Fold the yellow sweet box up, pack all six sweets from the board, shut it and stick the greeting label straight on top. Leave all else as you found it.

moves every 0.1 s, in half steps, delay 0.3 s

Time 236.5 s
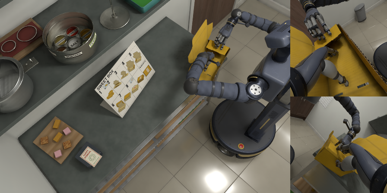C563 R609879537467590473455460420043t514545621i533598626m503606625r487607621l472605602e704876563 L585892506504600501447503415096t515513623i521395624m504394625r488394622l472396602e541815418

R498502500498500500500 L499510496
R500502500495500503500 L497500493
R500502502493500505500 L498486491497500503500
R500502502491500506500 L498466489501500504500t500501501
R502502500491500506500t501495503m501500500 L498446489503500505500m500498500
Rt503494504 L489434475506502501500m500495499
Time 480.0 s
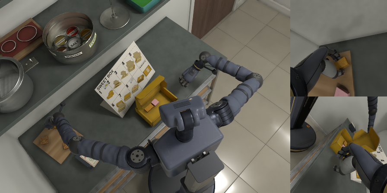C563 R541871455476597509434491425027t515526624i521568625m504568625r487568621l473570609e627819424 L321890399500600500598500480030t515476625i524432625m506432626r490460566l479461560e393808338

Lm500504499
Lr500500497l501500497
L500500500t500493499i500504499r500500497
Lm500505499r500500497l500499498
L500496500r500500497l500500498
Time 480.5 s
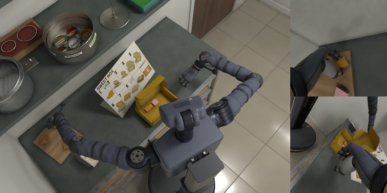C563 R541871455476597509434491425027t515526624i521568625m504568625r487568621l473570609e627819424 L321890399500600500598500480028t516475624i523431625m507432625r490460564l479461557e393807338

L500486500
L500474500i500503500r500499498l500499498
L500462500e494472491
L516452501500502500500
L540446504498506500500t500492498r499499499
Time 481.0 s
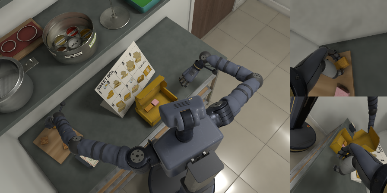C563 R541871455477597509434491425027t515526624i521568625m504568625r487568621l473570609e627819424 L321887399500600500598500480028t516475625i524432625m507432625r490460559l479460554e392806337

L542454503500508500500
L524476501
hold
R498500500
hold
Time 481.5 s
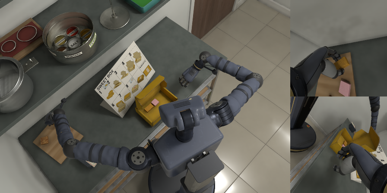C563 R541871455476597509434491425027t515526624i521568625m504568625r487568621l473570609e627819424 L328876400499600500597501476028t516475624i524432626m507432626r490459558l479459553e390797329

hold
L500498500
L502498502
L501498504
hold
